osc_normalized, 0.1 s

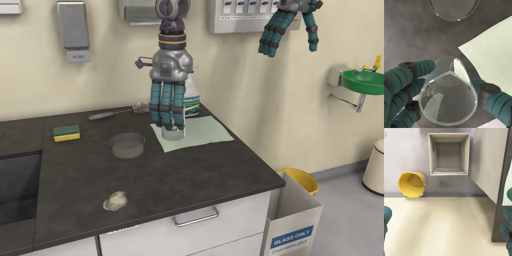R 753 42 1190, 0 0 -100, 0 100 0, 202, tips 0 -119 232, 37 116 235, 0 116 235, -37 116 235. L 605 607 1017, 0 0 -100, 83 -56 0, 72, tips 0 52 232, 37 -34 234, 0 -49 235, -37 -35 234. Camera -264 894 1444, 82 -34 -46, -37 -93 3

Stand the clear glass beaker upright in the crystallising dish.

[0.000, 0.000, 0.000, 0.000, 0.000, 0.000, -1.00, 0.000, 0.000, 0.000, 0.000, 0.000, 0.000, 0.000, 0.000, 0.000, 0.000, 0.000, 0.000, 0.077, 0.112, 0.011, 0.001, 0.008, 0.105, 0.43, 0.000, 0.000, 0.000, 0.000, 0.000, 0.000, 0.000, 0.000, 0.000, 0.000, 0.000, 0.000]
